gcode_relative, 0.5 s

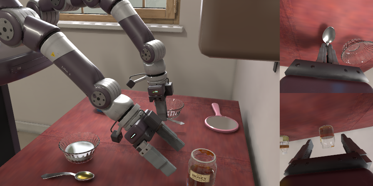R 670 -235 76, 78 -6 -62, 7 100 -1, 94. L 597 19 49, 18 1 -98, -2 100 0, 10. Camera 730 -759 448, -25 90 -37, 96 27 0

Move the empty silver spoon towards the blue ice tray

T2 G91 G1 X-51.8 Y-16.6 Z0.0 A0.4 B0.0 C24.5 S0.0
